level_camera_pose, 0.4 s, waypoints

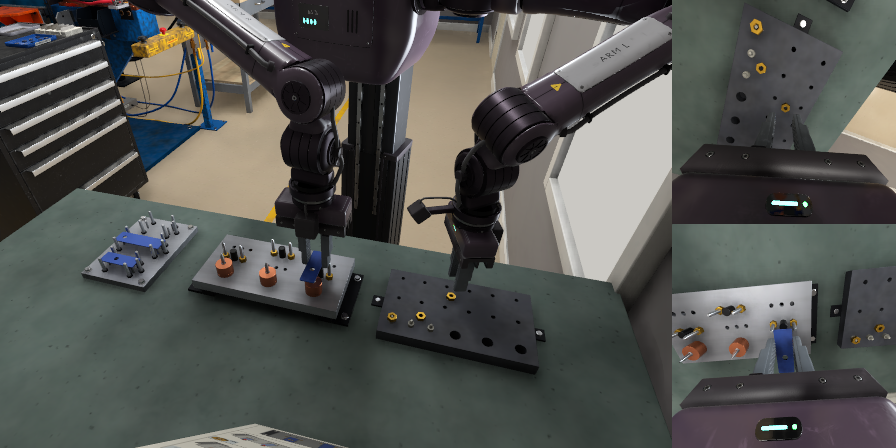R -34 471 513, 1 100 0, 96 0 -27, 24. L 204 493 488, 0 100 0, -2 0 100, 24. Base. Camera 571, 0 61 79, 100 0 0
R491618378501600500596500473024 L551623372500600500498500600024 B500500500

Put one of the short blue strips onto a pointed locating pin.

R492618378500600500596500472000 B501500500
